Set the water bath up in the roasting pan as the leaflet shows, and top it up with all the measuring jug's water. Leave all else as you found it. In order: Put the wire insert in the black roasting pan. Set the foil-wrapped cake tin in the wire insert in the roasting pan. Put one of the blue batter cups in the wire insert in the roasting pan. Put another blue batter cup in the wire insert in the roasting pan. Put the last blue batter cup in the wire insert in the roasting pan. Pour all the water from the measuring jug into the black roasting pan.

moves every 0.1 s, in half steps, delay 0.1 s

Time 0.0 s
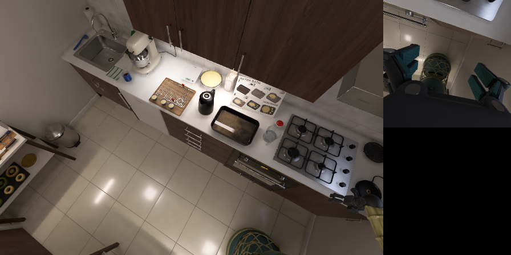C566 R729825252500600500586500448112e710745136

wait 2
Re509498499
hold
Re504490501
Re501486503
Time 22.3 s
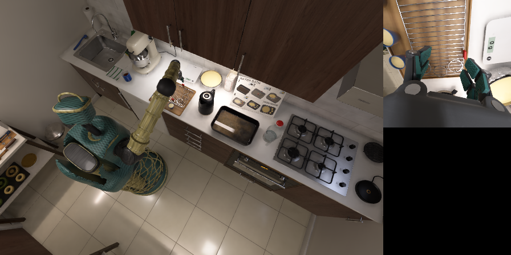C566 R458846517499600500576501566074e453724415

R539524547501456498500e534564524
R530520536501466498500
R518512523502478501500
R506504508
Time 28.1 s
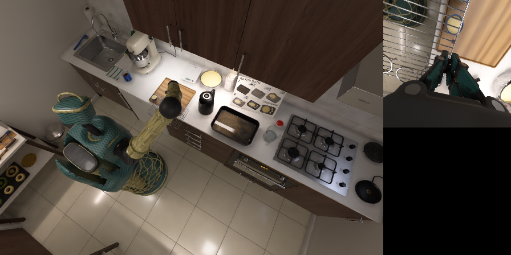C566 R459837455500600501550499586008e467702361

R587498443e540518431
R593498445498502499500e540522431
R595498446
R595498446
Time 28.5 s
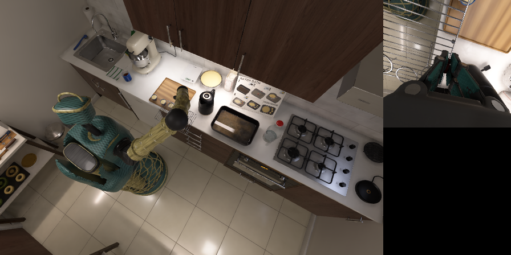C566 R475837444500600501550499586008e474705349

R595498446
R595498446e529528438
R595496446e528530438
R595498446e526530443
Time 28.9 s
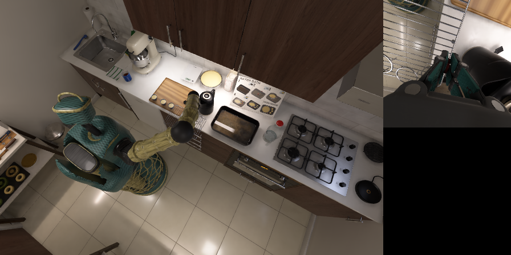C566 R498837430500600501550499586008e482712331

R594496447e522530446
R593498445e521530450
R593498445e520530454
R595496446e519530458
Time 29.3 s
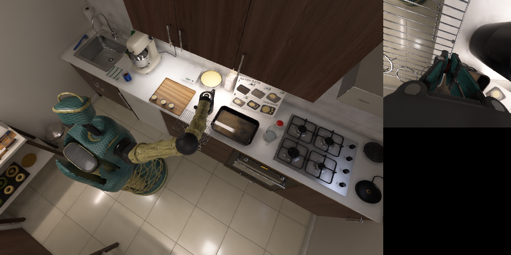C566 R518837418500600501550499586008e487719318

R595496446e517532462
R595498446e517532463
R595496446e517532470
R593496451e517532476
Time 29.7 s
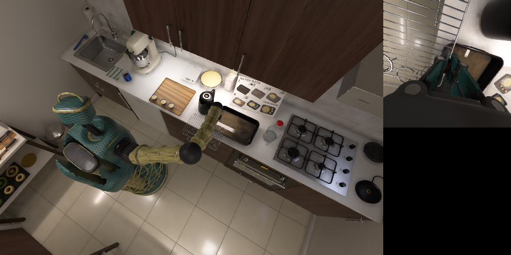C566 R536837408499600501550499586008e490725311

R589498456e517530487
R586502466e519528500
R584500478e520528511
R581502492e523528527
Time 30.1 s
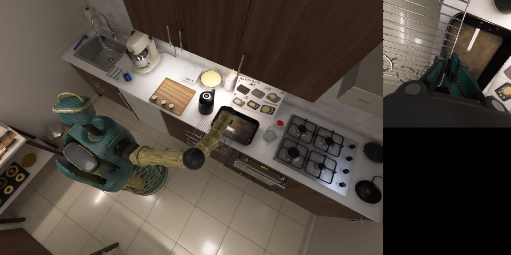C566 R558838398499600501550499586008e495733308

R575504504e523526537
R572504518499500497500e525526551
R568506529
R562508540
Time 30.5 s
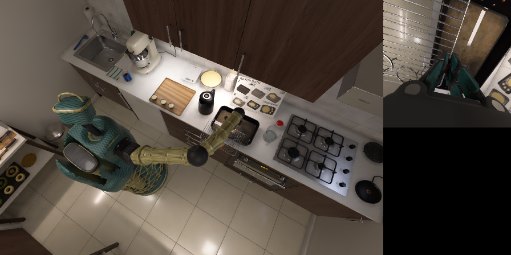C566 R574839399500600501550500586008e500739317

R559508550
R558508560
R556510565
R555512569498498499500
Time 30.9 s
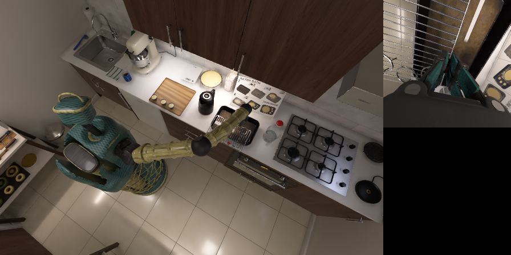C566 R588842410500600501551500586008e504746336

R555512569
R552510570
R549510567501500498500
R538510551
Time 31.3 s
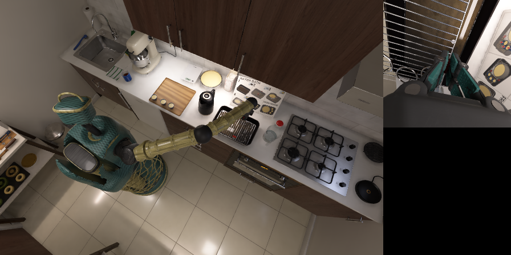C566 R601845424499600500550500586008e507759358

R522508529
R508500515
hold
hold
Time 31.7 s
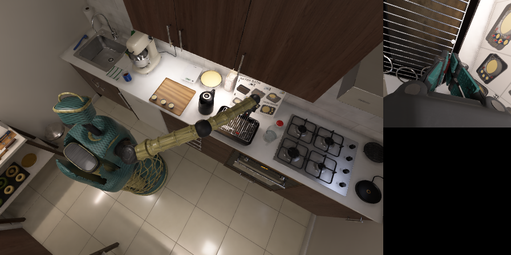C566 R606847429500600501550499586008e507764364

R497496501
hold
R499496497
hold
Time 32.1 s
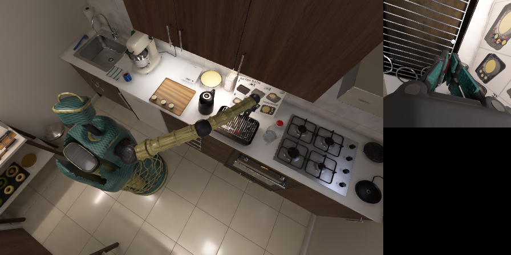C566 R606846430500600501550499586008e507765364

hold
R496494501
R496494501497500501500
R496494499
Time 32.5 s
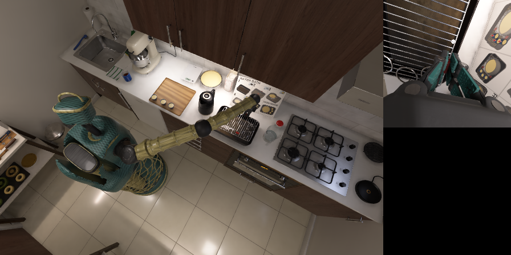C566 R606846429500600500550499586008e507764364

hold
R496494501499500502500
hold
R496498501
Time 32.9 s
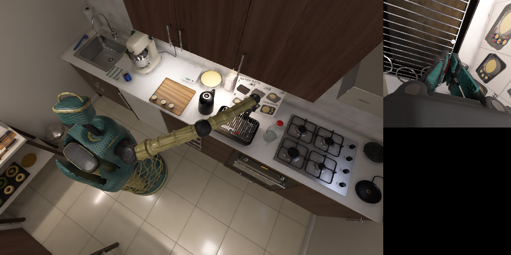C566 R605846429500600500550500586008e507764364

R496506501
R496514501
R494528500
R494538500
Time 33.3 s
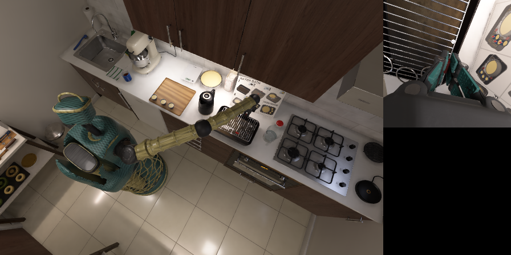C566 R605849429500600500550500586008e507766364

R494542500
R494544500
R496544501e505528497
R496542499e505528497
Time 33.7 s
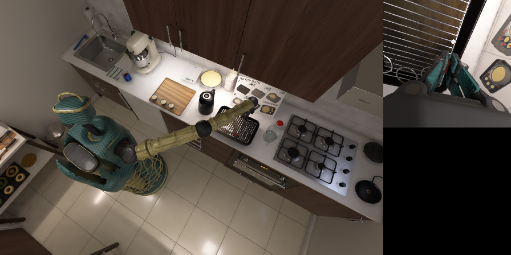C566 R604859430500600500550500586008e509770364

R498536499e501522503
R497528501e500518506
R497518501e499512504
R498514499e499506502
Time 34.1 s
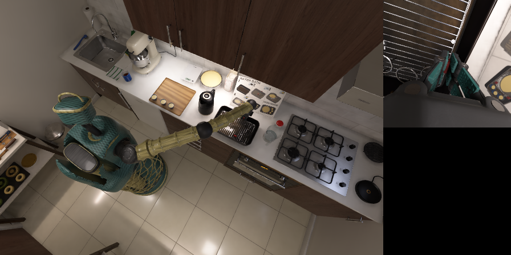C566 R604867430499600500550501586008e509775365

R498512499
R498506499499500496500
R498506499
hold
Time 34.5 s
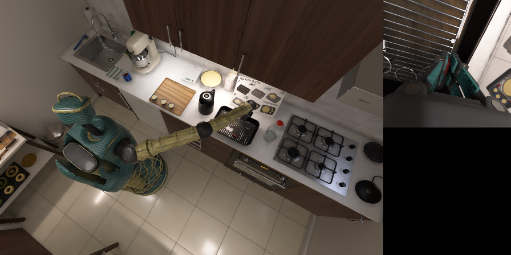C566 R604868430500600500550500586008e509775365

hold
R498504499500500500514
R498502499
R498492499
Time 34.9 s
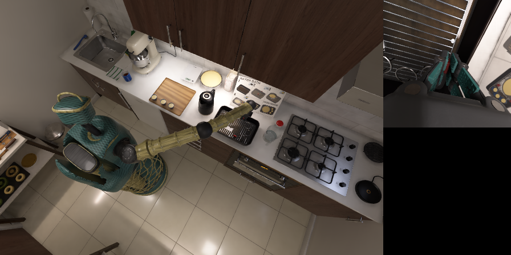C566 R604868429500600500550500586013e510774365

R499474502
R497452501
R496438501
R494430500500502500500
